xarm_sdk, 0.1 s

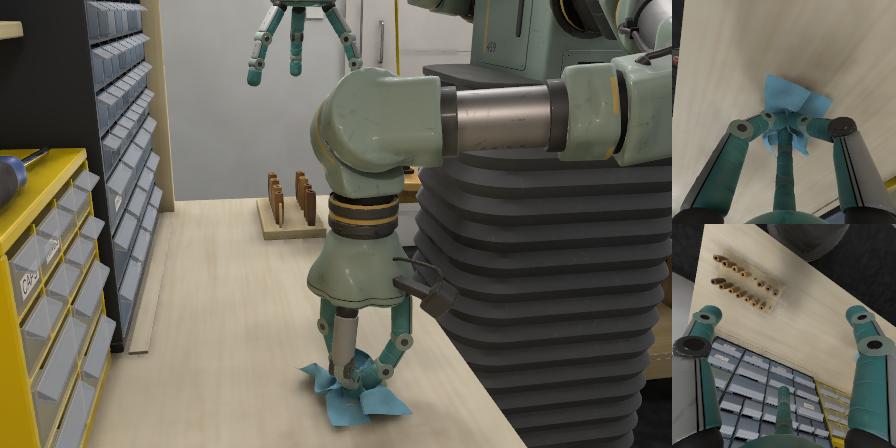R 445 83 258, 0 0 -100, 0 100 0, 142, tips 0 -82 147, 71 41 147, -71 41 147. L 449 483 17, 0 0 -100, 50 87 0, 2, tips 0 14 144, 7 0 144, -6 -2 144. Camera 566 962 341, -18 -93 -33, -98 19 2
right.set_servo_cartesian([445.0, 82.8, 258.3, -179.9, -0.1, -180.0])
right.set_gripper_position(850)
right.move_thumb(0.0, -81.8, 146.7)
right.move_index(70.7, 40.7, 146.7)
right.move_middle(-70.7, 40.7, 146.7)
left.set_servo_cartesian([448.8, 483.2, 17.0, 179.8, 0.0, 150.0])
left.set_gripper_position(11)
left.move_thumb(0.0, 13.8, 143.5)
left.move_index(6.5, -0.1, 144.2)
left.move_middle(-6.1, -1.9, 143.6)

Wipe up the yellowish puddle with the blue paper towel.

right.set_servo_cartesian([445.2, 82.7, 258.2, -179.9, -0.1, -180.0])
left.set_servo_cartesian([436.7, 473.4, 13.2, 179.9, 0.0, 150.0])
left.set_gripper_position(197)
left.move_thumb(0.0, -10.7, 126.8)
left.move_index(-27.1, 16.0, 111.2)
left.move_middle(26.9, 16.0, 111.2)
